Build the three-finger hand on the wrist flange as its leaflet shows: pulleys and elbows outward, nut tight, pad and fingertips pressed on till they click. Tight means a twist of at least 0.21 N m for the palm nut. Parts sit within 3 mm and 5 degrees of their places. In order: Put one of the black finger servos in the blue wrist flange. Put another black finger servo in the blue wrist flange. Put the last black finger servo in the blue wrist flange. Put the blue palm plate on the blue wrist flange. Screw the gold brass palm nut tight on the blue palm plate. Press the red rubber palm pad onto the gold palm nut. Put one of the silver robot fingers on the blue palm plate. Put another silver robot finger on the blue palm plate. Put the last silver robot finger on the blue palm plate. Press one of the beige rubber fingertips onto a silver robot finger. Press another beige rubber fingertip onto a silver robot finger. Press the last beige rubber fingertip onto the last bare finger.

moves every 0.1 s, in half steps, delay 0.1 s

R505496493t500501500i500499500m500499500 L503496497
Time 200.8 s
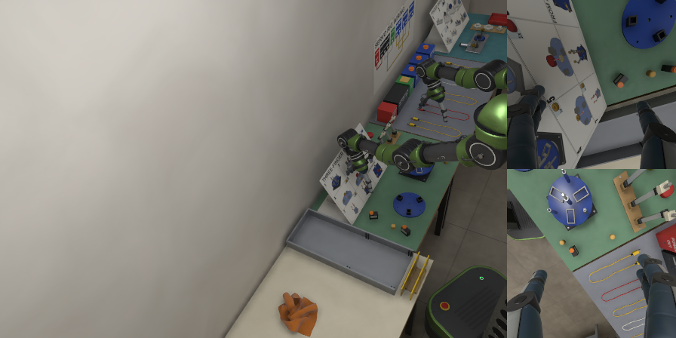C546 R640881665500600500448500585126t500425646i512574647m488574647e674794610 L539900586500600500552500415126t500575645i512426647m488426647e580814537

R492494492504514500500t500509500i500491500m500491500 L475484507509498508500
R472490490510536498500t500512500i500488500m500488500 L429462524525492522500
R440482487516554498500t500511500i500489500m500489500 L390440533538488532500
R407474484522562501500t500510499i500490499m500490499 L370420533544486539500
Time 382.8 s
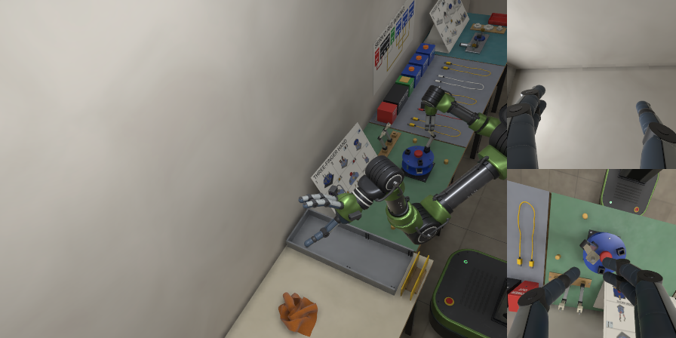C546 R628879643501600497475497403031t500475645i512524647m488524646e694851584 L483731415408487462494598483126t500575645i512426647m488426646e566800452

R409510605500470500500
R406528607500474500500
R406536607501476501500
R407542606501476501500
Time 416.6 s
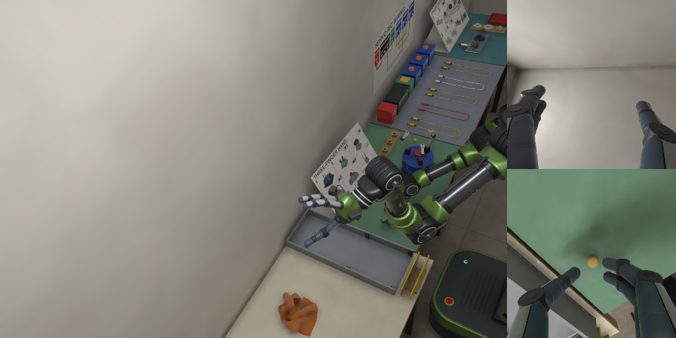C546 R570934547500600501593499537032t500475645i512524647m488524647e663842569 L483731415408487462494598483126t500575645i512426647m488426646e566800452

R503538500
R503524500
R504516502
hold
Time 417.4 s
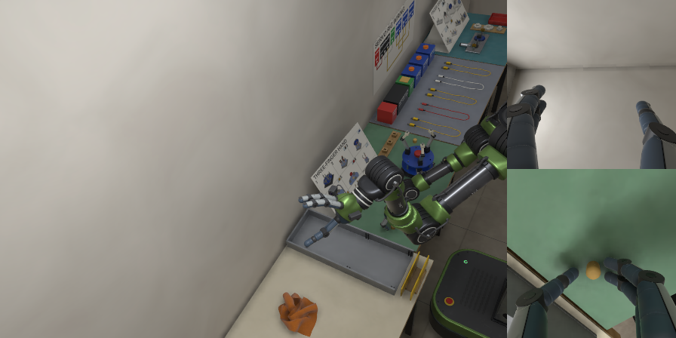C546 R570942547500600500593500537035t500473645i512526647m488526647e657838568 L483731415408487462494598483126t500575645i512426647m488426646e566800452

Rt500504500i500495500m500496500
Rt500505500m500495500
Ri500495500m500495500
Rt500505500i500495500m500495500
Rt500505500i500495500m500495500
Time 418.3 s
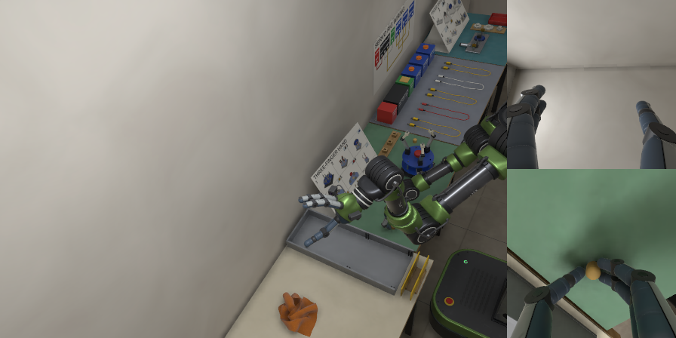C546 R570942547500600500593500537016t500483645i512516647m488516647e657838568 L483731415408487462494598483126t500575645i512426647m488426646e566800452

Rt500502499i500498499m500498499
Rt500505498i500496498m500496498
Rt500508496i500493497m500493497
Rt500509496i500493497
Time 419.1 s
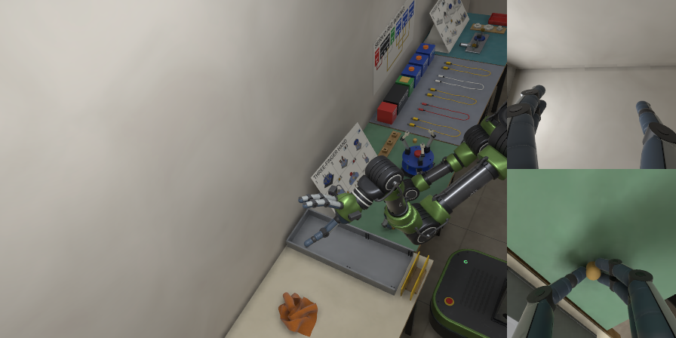C546 R570942547500600500593500537011t500486645i512514647m488514646e657838568 L483731415408488462494598483126t500575645i512426647m488426646e566800452

R511466512
R519434526
R533408545
R546394566
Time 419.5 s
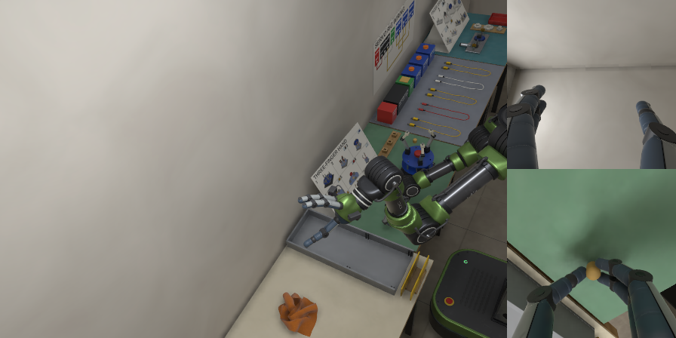C546 R571937550500600500593500537011t500486645i512514647m488514646e662841569 L483731415408488462494598483126t500575645i512426647m488426646e566800452

R557392581501500499500
R561392588
R562396592
R565400595
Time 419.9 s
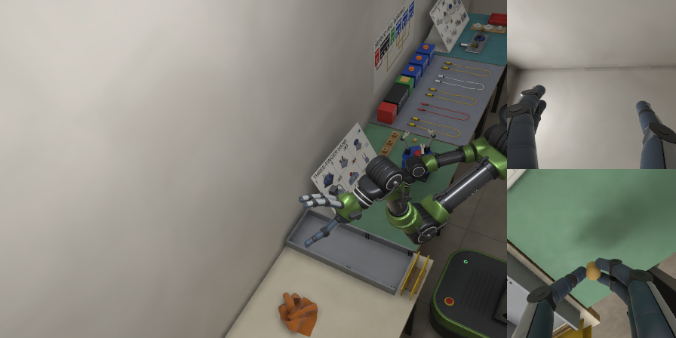C546 R579919562500600500593500537011t500486645i512514647m488514646e680848575 L483731415408487462493598483126t500575645i512426647m488426646e566800452

R566402597
R567404598503498497500
R569404600
R570406601
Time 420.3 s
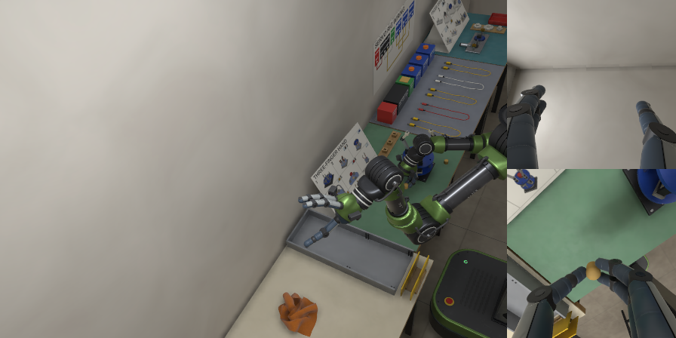C546 R590903578500600501593500537011t500486645i512514647m488514646e692851578 L483731415408487462494598483126t500575645i512426647m488426646e566800452

R570408604
R570412607500500497500
R570416610
R571420608
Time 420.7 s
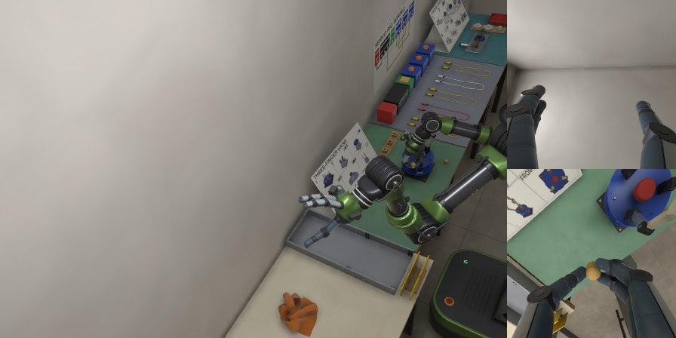C546 R601888595500600501593499537011t500486645i512514647m488514646e698852579 L483731415408487462494598483126t500575645i512426647m488426646e566800452

R571428605503500497500
R567440601
R557462583
R541488560
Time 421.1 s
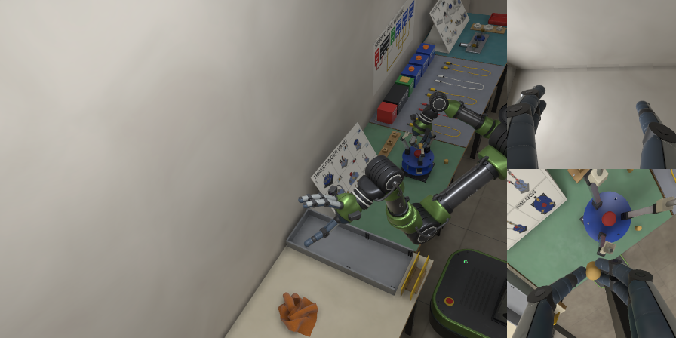C546 R612877612501600502593498537011t500486645i512514647m488514646e699852580 L483731415408487462494598483126t500575645i512426647m488426646e566800452

R524506535500500497500
R513514518
R507512507
R503508503
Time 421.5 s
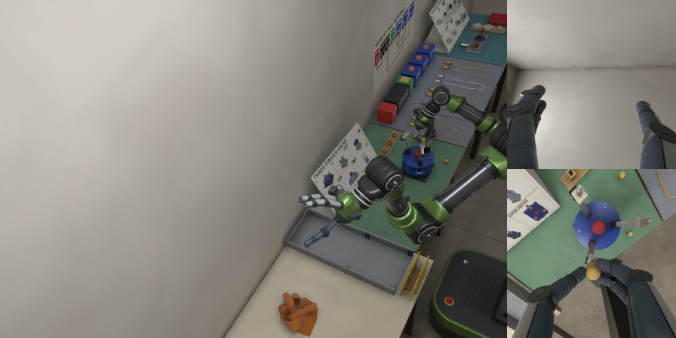C546 R616878618502600502593497537011t500486645i512514647m488514646e699852580 L483731415408488462494598483126t500575645i512426647m488426646e566800452

hold
R503502500
hold
hold
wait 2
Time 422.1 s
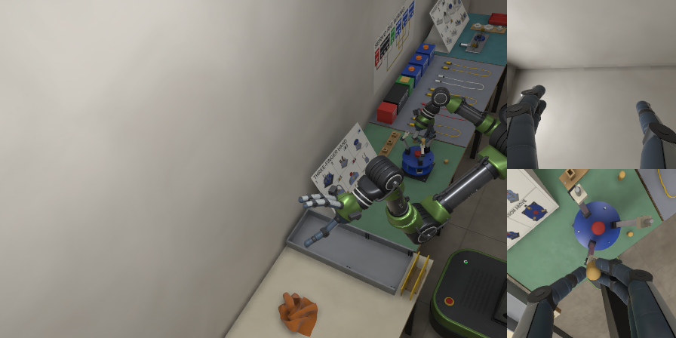C546 R616879618502600502593497537011t500486645i512514647m488514646e700852580 L483731415408488462494598483126t500575645i512426647m488426646e566800452

R504500502
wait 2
R503502500
R503502500
R503506500
R504510502501500501500
R504512502
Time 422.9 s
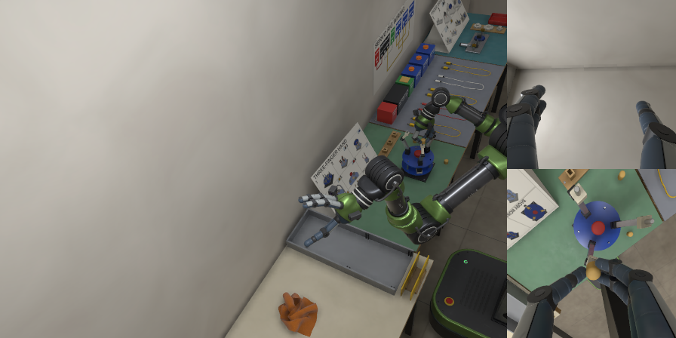C546 R616879618502600502593497537011t500486645i512514647m488514646e700852580 L483731415408488462494598483126t500575645i512426647m488426646e566800452

R504512502
hold
hold
hold
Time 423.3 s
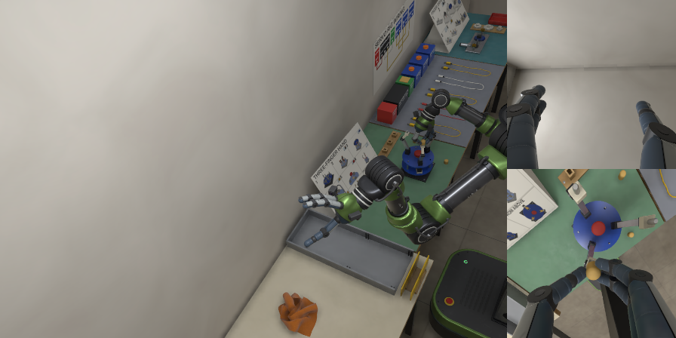C546 R616881618502600503593497537011t500486645i512514647m488514646e701852579 L483731415408488462494598483126t500575645i512426647m488426646e566800452

hold
R503500500
Ri500491496
R503506500t500515494i500487495m500488496
R503512500t500516493i500486494m500486495
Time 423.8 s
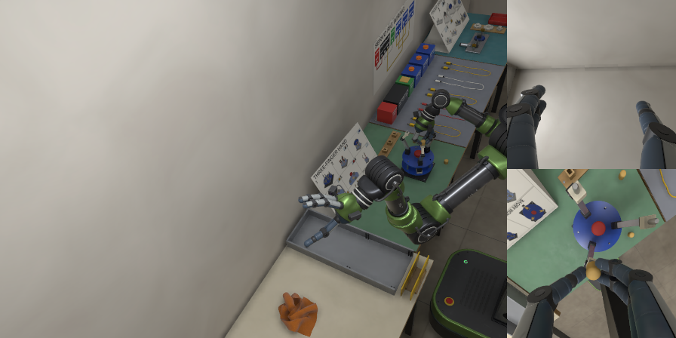C546 R616881618502600503593497537011t500486645i512514646m488514646e701852579 L483731415408488462494598483126t500575645i512426647m488426646e566800452

R504516502
R504518502i500486494
R504514502
R503512500
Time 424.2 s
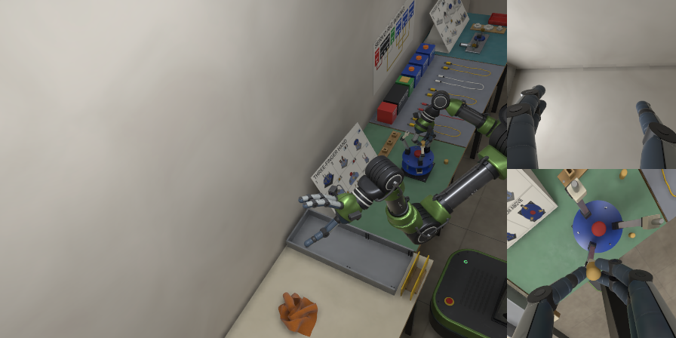C546 R616883618502600503593497537010t500486644i512513646m488513646e701852579 L483731415408487462494598483126t500575645i512426647m488426646e566800452

R503508500
R503504500
R504500502
hold
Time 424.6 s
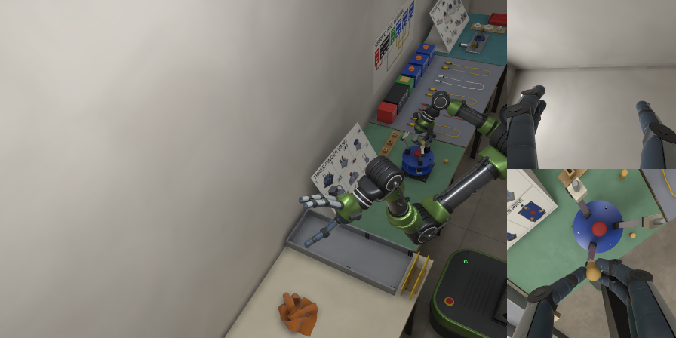C546 R615883618502600503593497537009t500487644i512514646m488513646e701852579 L483731415408488462494598483126t500575645i512426647m488426646e566800452

R506500500
hold
R504500499
hold
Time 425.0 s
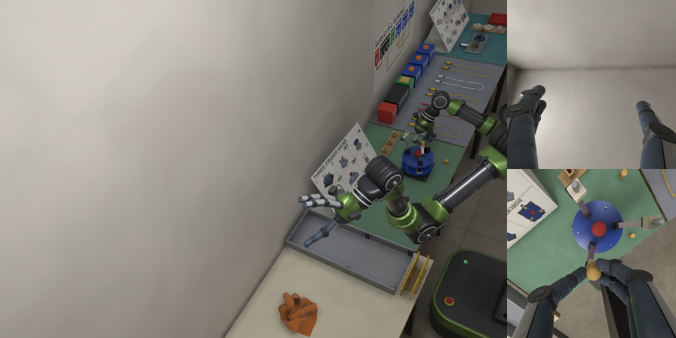C546 R616883618502600503593497537009t500487644i512513646m488513646e701852579 L483731415408488462494598483126t500575645i512426647m488426646e566800452

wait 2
Rt500513494i500487495m500488495
Rt500506498i500494498m500494498
Rt500499500i500501500m500501500
Rt500499500i500502500m500502500
Rt500498500i500503500m500503500
Rt500497500i500503500m500504500
Rt500492500i500507500m500508500
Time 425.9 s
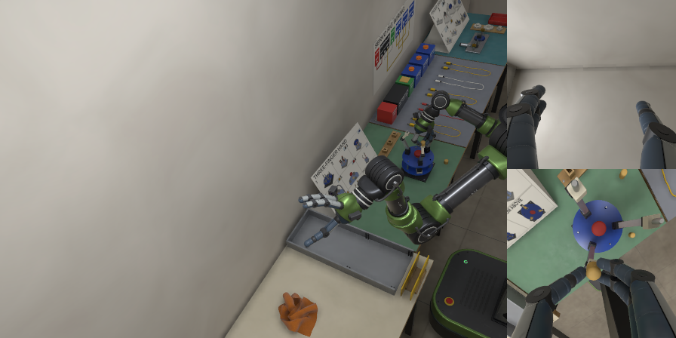C546 R616883618502600503593497537014t500484645i512516646m488515646e701852579 L483731415408487462494598483126t500575645i512426647m488426646e566800452

Rt500492500m500508500
Rt500495501m500505500
hold
hold
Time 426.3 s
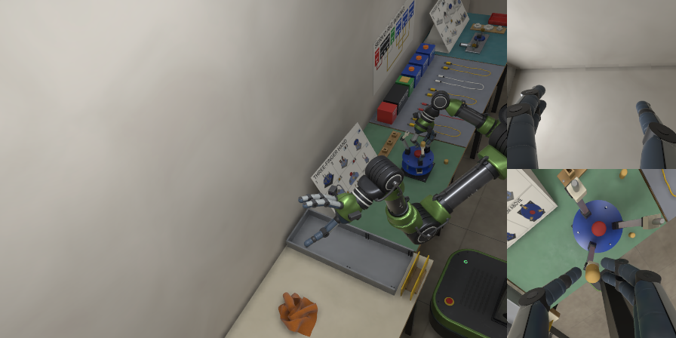C546 R616883618502600503593497537029t500476645i512523646m488523647e701852579 L483731415408488462494598483126t500575645i512426647m488426646e566800452

hold
R504464502
R511430503
R536410516499500501500
R565418530
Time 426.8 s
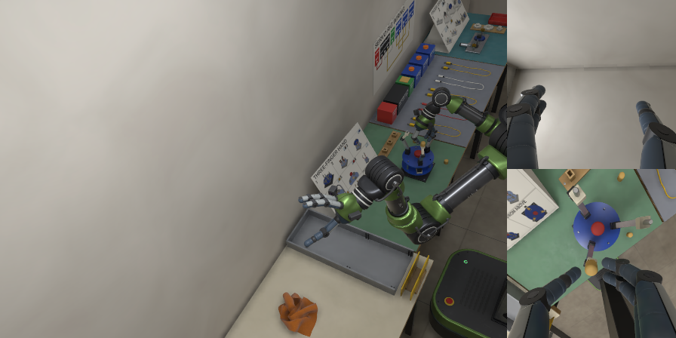C546 R616877618502600503593497537030t500476646i512523646m488523647e700852580 L483731415408487462494598483126t500575645i512426647m488426646e566800452

R591462544
R604512552497500500500
R605558550
R598586546499500501500
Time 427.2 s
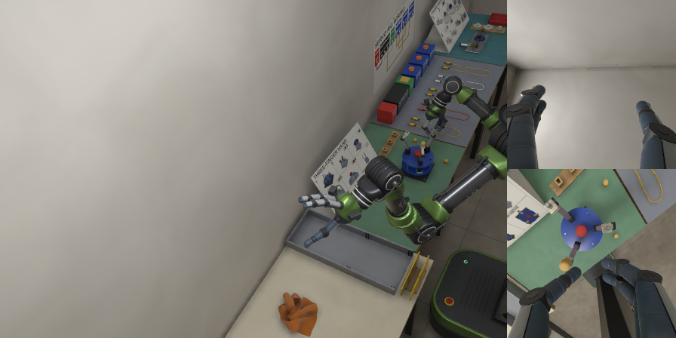C546 R630872625501600501593499537030t500476646i512523646m488523647e703852579 L483731415408487462494598483126t500575645i512426647m488426646e566800452

R589604541
R577614538500500500500
R566620532
R558626528500500500500
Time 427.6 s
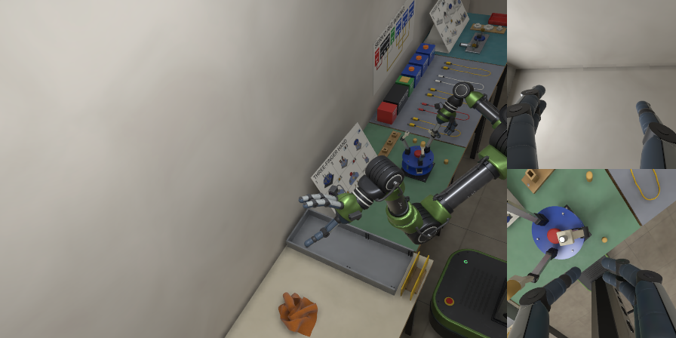C546 R644889632500600500593500537030t500476646i512523646m488523647e709852571 L483731415408488462494598483126t500575645i512426647m488426646e566800452

R551632524
R543634520
R532638514
R524634511500500500500
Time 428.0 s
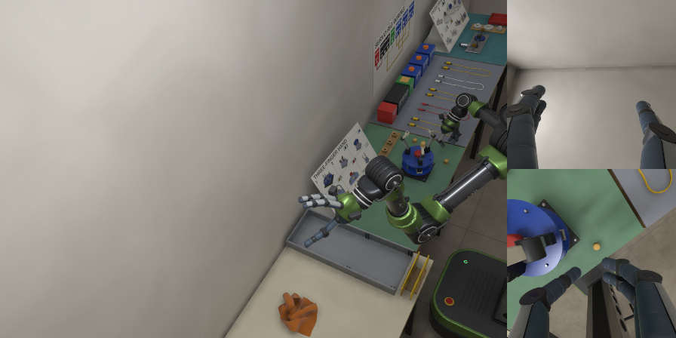C546 R652911636500600500593500537030t500476646i512523646m488523647e710851567 L483731415408488462494598483126t500575645i512426647m488426646e566800452

R517618506
R511594503
R506564500
R504540499
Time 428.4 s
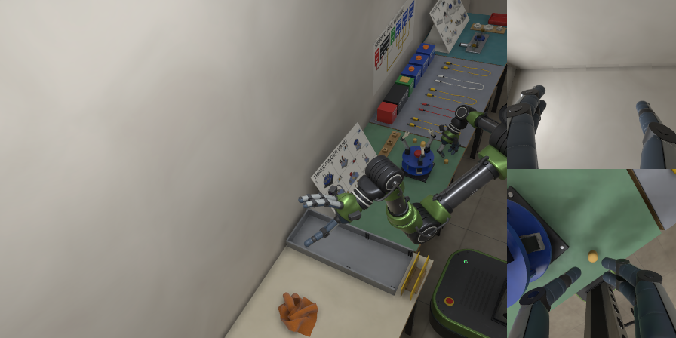C546 R654930637500600499593500537030t500476646i512523646m488523647e708851570 L483731415408488462494598483126t500575645i512426647m488426646e566800452

R503520500
hold
hold
hold
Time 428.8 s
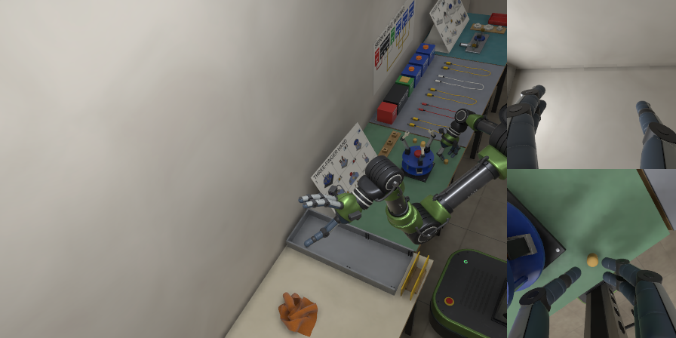C546 R654933637500600500593500537030t500476646i512523646m488523647e708852571 L483731415408488462494598483126t500575645i512426647m488426646e566800452

R503520500t500497500i500503500m500503500
R501540501
R503548500t500497500
R501540501
R503528500
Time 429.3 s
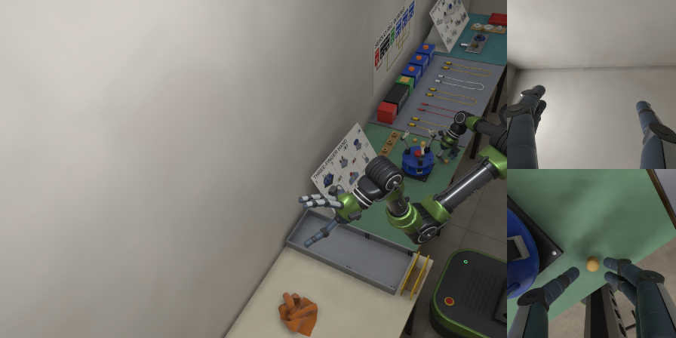C546 R654938637500600500593500537035t500474646i512526647m488526647e707852572 L483731415408488462494598483126t500575645i512426647m488426646e566800452

R503518500
R503512500
hold
hold
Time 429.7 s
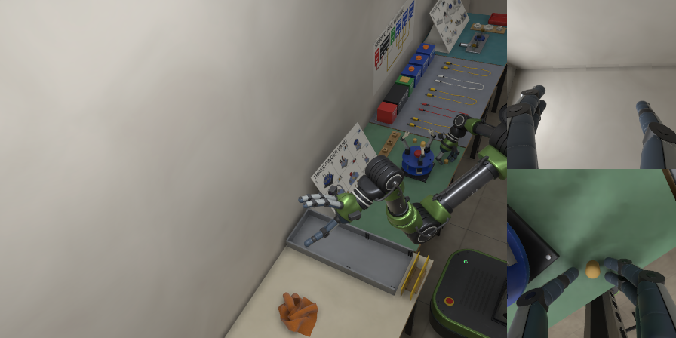C546 R654942637500600500593500537036t500473646i512526647m488526647e707852573 L483731415408488462494598483126t500575645i512426647m488426646e566800452

hold
Rt500505500i500496500m500496500
Rt500506500i500495500m500495500
Ri500495500m500495500
Rt500506500i500495500m500495500
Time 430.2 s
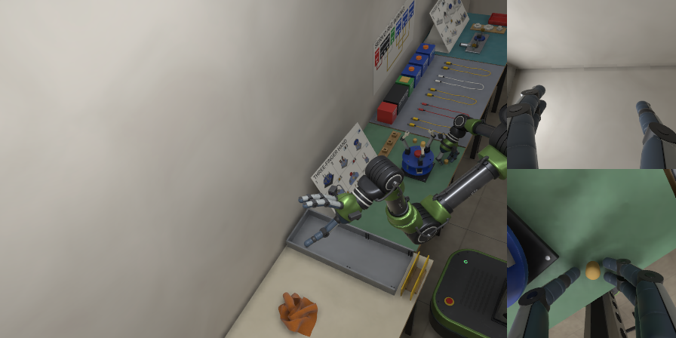C546 R654943637500600500593500537030t500476646i512523647m488524647e706852574 L483731415408488462494598483126t500575645i512426647m488426646e566800452

Rt500506500i500495500m500495500
Rt500506500i500495500m500495500
Rt500506500i500495500m500495500
Rt500506500i500495500m500495500
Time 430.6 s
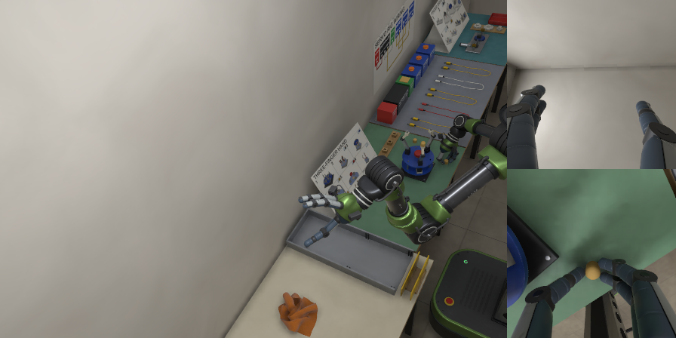C546 R654942637500600500593500537017t500483646i512518647m488518647e706852574 L483731415408488462494598483126t500575645i512426647m488426646e566800452

Rt500501500i500499500m500495500
Rt500503498i500498499m500499499
Rt500507497i500495498m500496498
Rt500510495i500493497m500494497
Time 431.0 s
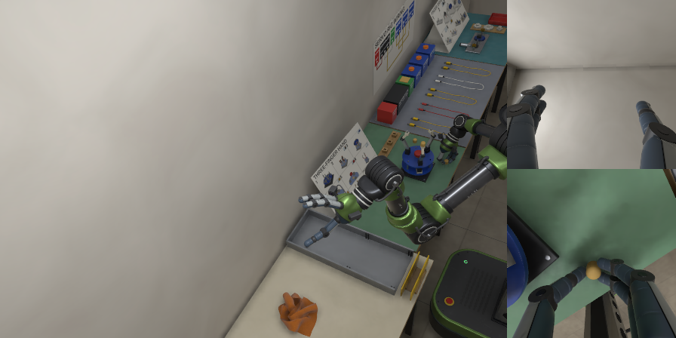C546 R654942637500600500593500537013t500485646i512516647m488515647e706852574 L483731415408488462494598483126t500575645i512426647m488426646e566800452

Rt500508497i500494498m500495498
hold
Rt500506498
R503476500
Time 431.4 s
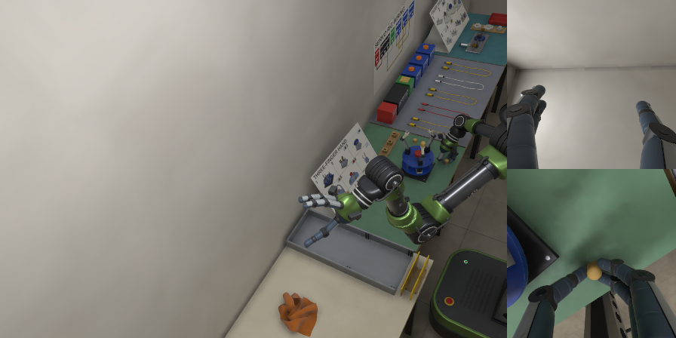C546 R654943637500600500593500537012t500487645i512516647m488515646e706852574 L483731415408488462494598483126t500575645i512426647m488426646e566800452

R503432500501502501500
R501388501501506501500
R503362500499508501500
R500352500499510501500t500508497i500492497m500493498
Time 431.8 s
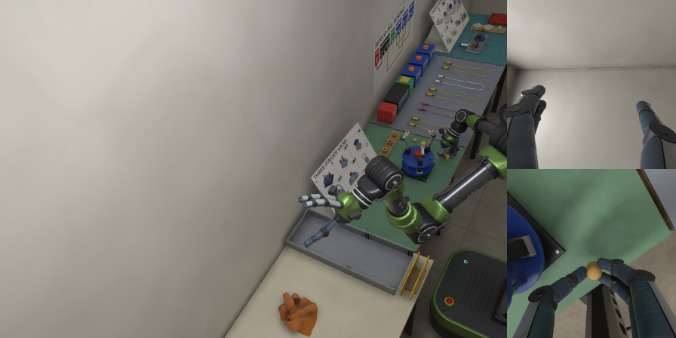C546 R654931637500600501593500536012t500487645i512516647m488515646e708852570 L483731415408487462494598483126t500575645i512426647m488426646e566800452

R500348500497510500500t500509497
R494348503499514499500i500491497
R490348504499516499500
R480350505497522500500
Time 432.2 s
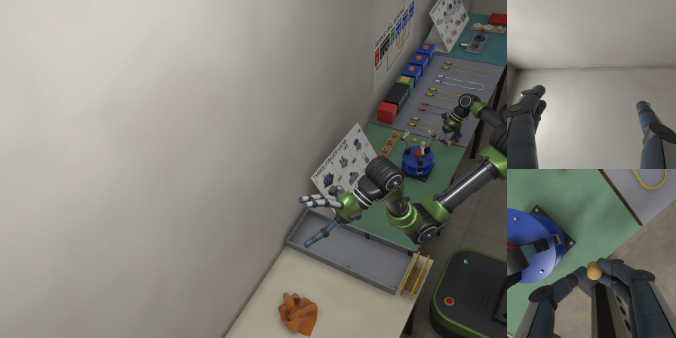C546 R653906637500600500596500529011t500487645i512516646m488515646e710851566 L483731415408487462494598483126t500575645i512426647m488426646e566800452

R469352507497528500500
R447366510497540500500
R419384514497552500500
R404416517497560500500
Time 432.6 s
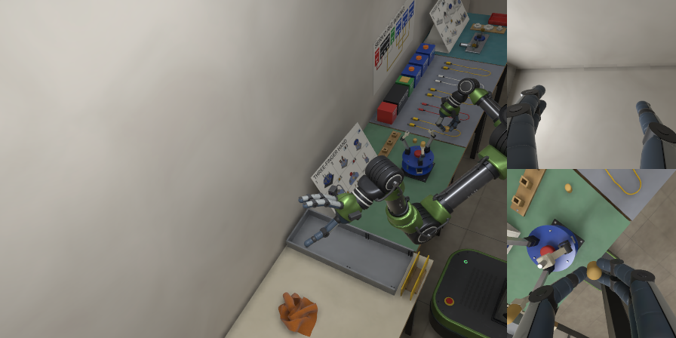C546 R647883639500600499599500512011t500487645i512516646m488515646e709852570 L483731415408487462494598483126t500575645i512426647m488426646e566800452

R404452514497566500500
R426486511499560501500
R456510505499546501500
R483520502500528503500
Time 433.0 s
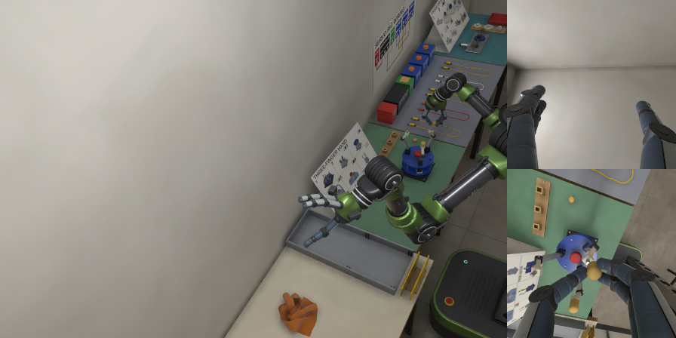C546 R632875641500600498597499477011t500487645i512516646m488515646e703852579 L483731415408488462494598483126t500575645i512426647m488426646e566800452

R499520501
R506514500
R504510502
hold
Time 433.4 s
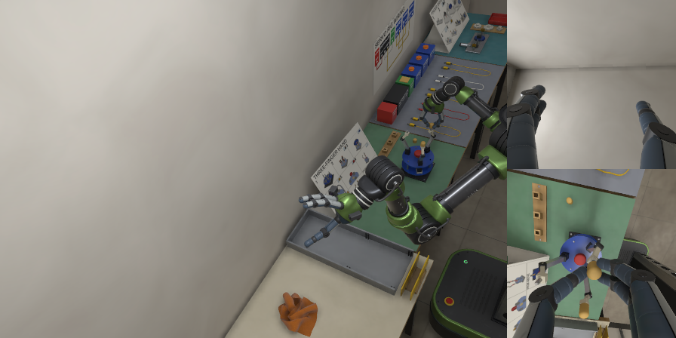C546 R631878641499600498595500469011t500487645i512516646m488515646e704852578 L483731415408487462494598483126t500575645i512426647m488426646e566800452

hold
hold
hold
hold
R504502499
